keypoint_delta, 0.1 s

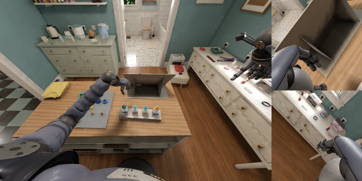R 556 301 370, 0 100 0, 97 0 23, 96, tips 15 -12 123, 21 106 124, 4 106 125, -13 107 122, -28 104 102. L -76 498 448, 1 100 0, -46 0 -89, 36, tips 15 -21 125, 24 -72 126, 6 -72 125, -10 -40 66, -21 -39 59. Base. Camera 706, 0 74 67, 100 0 0

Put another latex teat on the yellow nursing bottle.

R500500500t500500500 L442514525506500502490501499t500500500i500500500m500500500l500500500 B500500500
